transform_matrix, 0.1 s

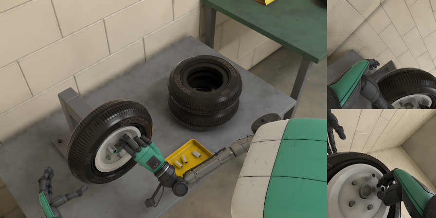R 586 -75 302, 98 -17 0, 7 38 92, 7, tips 13 36 123, 25 58 126, 5 57 125, -10 43 56, -22 42 51. L 647 126 274, 19 -98 -1, -98 -19 1, 96, tips 15 21 118, 21 -115 119, 4 -115 120, -13 -116 117, -28 -113 96. Base. Camera 25 358 1208, 45 -50 -74, -77 -64 -4
right matrix: 0.161 0.067 0.985 0.586 0.908 0.381 -0.175 -0.075 -0.387 0.922 0.000 0.302; gripper: 0.007; thumb: 0.013 0.036 0.123; index: 0.025 0.058 0.126; middle: 0.005 0.057 0.125; ring: -0.010 0.043 0.056; little: -0.022 0.042 0.051
left matrix: 0.013 -0.982 0.189 0.647 -0.008 -0.190 -0.982 0.126 1.000 0.011 -0.010 0.274; gripper: 0.096; thumb: 0.015 0.021 0.118; index: 0.021 -0.115 0.119; middle: 0.004 -0.115 0.120; ring: -0.013 -0.116 0.117; little: -0.028 -0.113 0.096
base: 0.000 0.000 0.000

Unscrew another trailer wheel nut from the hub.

right matrix: 0.098 0.134 0.986 0.587 0.581 0.797 -0.166 -0.074 -0.808 0.589 0.000 0.303; gripper: 0.000; thumb: 0.012 0.059 0.113; index: 0.021 0.044 0.120; middle: 0.006 0.046 0.119; ring: -0.010 0.044 0.055; little: -0.021 0.041 0.051
left matrix: 0.012 -0.982 0.190 0.646 -0.008 -0.190 -0.982 0.126 1.000 0.011 -0.010 0.275; thumb: 0.015 0.020 0.118; index: 0.021 -0.114 0.119; ring: -0.013 -0.115 0.117; little: -0.028 -0.112 0.097
